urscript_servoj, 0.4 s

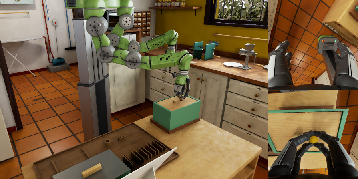R joints -20 15 49 34 42 -123 4, 570 -22 178, 0 0 -100, 53 85 0, 0, tips 19 -5 147, 18 8 147, -18 7 147, -18 -6 147. L joints 27 -39 96 56 59 -147 122, 395 355 256, 0 0 -100, 0 -100 0, 126, tips 18 74 147, 18 -74 147, -18 -74 147, -18 74 147. Torso joints 834. Base. Camera 787 -1255 725, -38 85 -38, 92 40 -1
servoj([-0.3452, 0.2664, 0.8622, 0.5994, 0.7409, -2.1442, 0.0716]) # right
rq_move(255) # right
set_thumb([0.019, -0.005, 0.147]) # right
set_index([0.018, 0.008, 0.147]) # right
set_middle([-0.018, 0.007, 0.147]) # right
set_ring([-0.018, -0.006, 0.147]) # right
servoj([0.4646, -0.6868, 1.6673, 0.9766, 1.0308, -2.5589, 2.1363]) # left
rq_move(0) # left
set_thumb([0.018, 0.074, 0.147]) # left
set_index([0.018, -0.074, 0.147]) # left
set_middle([-0.018, -0.074, 0.147]) # left
set_ring([-0.018, 0.074, 0.147]) # left
set_torso([0.834])
set_base([0.000, 0.000, 0.0000])

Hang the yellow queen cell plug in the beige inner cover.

servoj([-0.3446, 0.2723, 0.8388, 0.6002, 0.7241, -2.1161, 0.0542]) # right
rq_move(254) # right
set_thumb([0.018, 0.003, 0.143]) # right
set_index([0.018, -0.004, 0.142]) # right
set_middle([-0.018, -0.004, 0.142]) # right
set_ring([-0.018, 0.005, 0.142]) # right
set_base([0.000, 0.000, 0.0004])
